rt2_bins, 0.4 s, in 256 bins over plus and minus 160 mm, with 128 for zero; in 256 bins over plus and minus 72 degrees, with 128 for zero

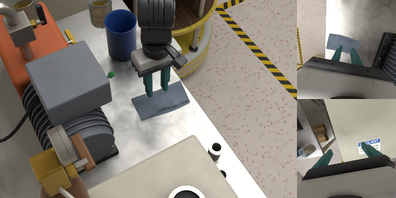R 504 96 260, 0 0 -100, 0 -100 0, 110. L 481 762 69, 1 9 -100, 100 -8 0, 33. Camera 772 1207 890, -27 -45 -85, -87 49 1

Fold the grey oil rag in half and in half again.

0 128 128 128 128 128 128 0 122 130 114 128 128 128 151
